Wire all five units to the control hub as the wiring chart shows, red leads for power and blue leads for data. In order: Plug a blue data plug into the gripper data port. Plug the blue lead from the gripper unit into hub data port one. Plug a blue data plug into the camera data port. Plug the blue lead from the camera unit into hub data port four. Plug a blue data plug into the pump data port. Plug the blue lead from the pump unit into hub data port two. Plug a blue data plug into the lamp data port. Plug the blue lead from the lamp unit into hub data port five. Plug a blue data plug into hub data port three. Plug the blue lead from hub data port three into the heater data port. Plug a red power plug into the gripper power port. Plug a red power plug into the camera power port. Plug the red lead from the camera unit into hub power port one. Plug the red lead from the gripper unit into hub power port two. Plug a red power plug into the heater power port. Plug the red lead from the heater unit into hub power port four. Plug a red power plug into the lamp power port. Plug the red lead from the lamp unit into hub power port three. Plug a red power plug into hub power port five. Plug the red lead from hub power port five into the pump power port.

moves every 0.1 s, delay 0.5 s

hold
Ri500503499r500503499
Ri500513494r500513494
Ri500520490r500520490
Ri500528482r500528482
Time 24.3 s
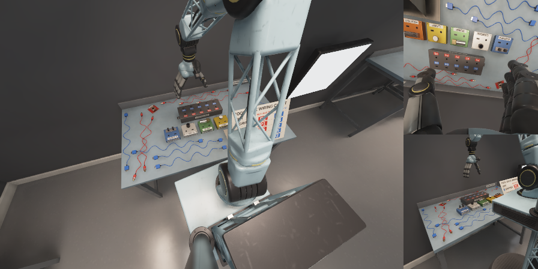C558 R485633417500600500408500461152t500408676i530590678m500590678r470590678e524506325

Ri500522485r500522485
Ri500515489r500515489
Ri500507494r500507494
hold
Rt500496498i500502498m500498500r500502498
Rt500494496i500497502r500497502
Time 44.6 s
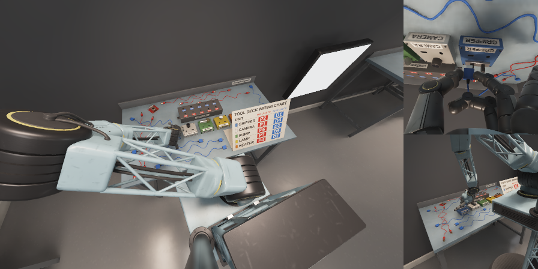C558 R451696382485576563404504472020t500472678i530627655m500515676r470475619e433549275

R500505500
R500507499502500501500
R500509500503500501500
R500510499
R500510499502500500500
R500508500502501501500
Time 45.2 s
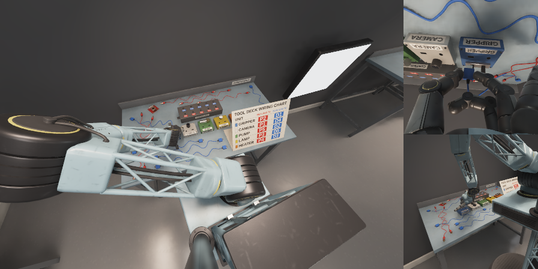C558 R450696383485576563404504472020t500472678i530627655m500515676r470475619e431552275

R500506500502500501500
R500503500
hold
hold
hold
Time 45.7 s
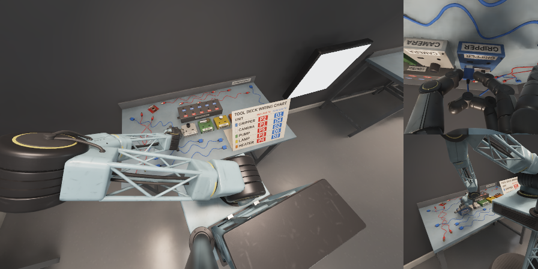C558 R450701382485574566404504473020t500472678i530627655m500515676r470475619e426561272

R500500501498501499500
R500500502496501498500
R500501502496500499500
hold
R499502499
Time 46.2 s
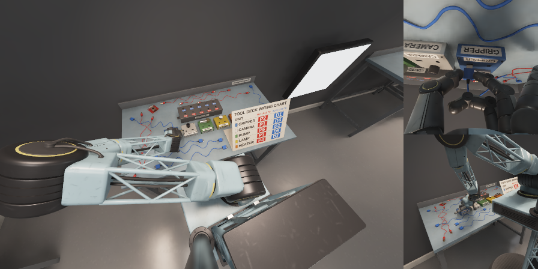C558 R450703382484572567404504473020t500472678i530627655m500515676r470475619e424565271

hold
R500502500
R501502500
R501502500
R500502500
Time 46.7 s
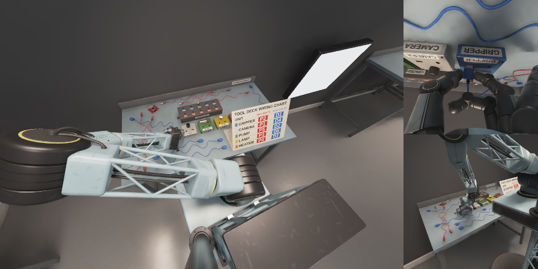C558 R450703383485575564404504473020t500472678i530627655m500515676r470475619e426560275

R500500500
Rt500502500
hold
hold
hold
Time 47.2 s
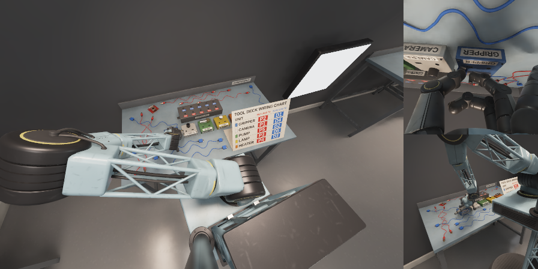C558 R450704383486575564404504473006t500477677i530627655m500506672r470475619e425562275

hold
R502494498
R503487496
R504480494499500500500
R503478493498500499500
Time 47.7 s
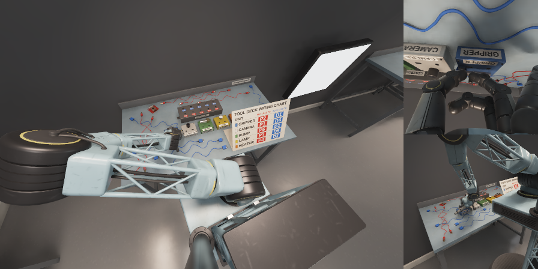C558 R450704383485575564404504473002t500480676i530627655m500505672r470475619e425562275

R503482496494500498500
R502487500490500497500
R501492505488500497500e536457541
R501495505488500497500
R500496504489501497500
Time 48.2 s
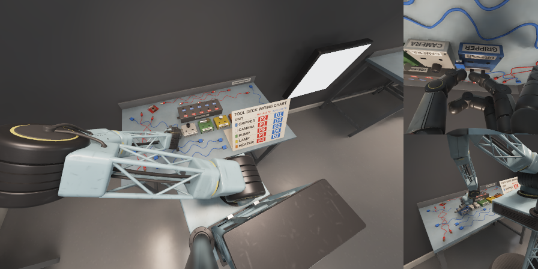C558 R451698381486576563404504473003t500479677i530627655m500505672r470475619e429556274

R501497504490501498500
R501498504492500498500
R501498503493500498500
R500498503492500498500
R501498503492500499500
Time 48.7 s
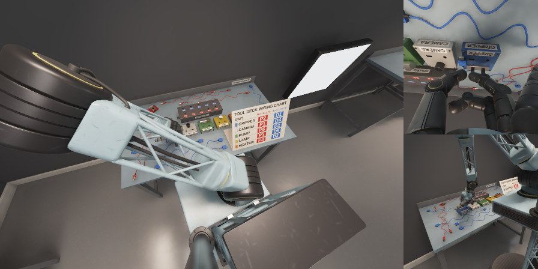C558 R452693381490586549404504472002t500479677i530627655m500505672r470475619e445535288

R501498504493500499500
R500499502494500499500
R499498502494500499500
R500499503494500499500
R501499503494500499500
